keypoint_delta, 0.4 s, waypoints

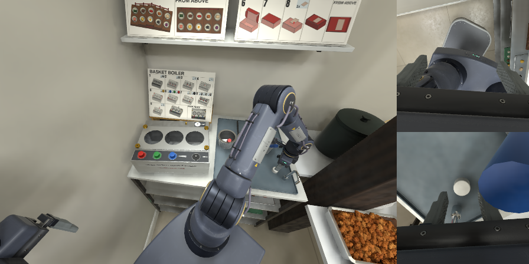R 440 699 383, 0 100 0, 61 0 80, 47. L -312 383 -3, 0 100 0, 40 0 92, 110. Base. Head -47 48. Camera 767, 0 74 67, 100 0 0

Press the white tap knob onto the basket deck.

R500544498 L500500500500500500500500500 B500500500
